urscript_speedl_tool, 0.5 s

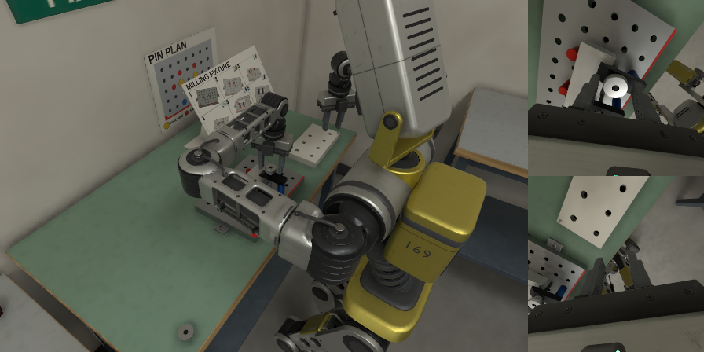R 239 582 889, 0 100 0, 96 0 28, 36. L 36 628 726, 0 100 0, 94 0 -34, 50. Base. Camera 740, 2 67 74, 100 -2 0

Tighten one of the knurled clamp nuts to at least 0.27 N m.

speedl(in_tool([0.000, 0.000, 0.000, 0.00, 0.00, 0.00]), a=5) # right
rq_move(171) # right
speedl(in_tool([0.000, 0.001, 0.000, 0.00, 0.00, -0.59]), a=5) # left
rq_move(149) # left
set_base([0.000, 0.000, 0.000])
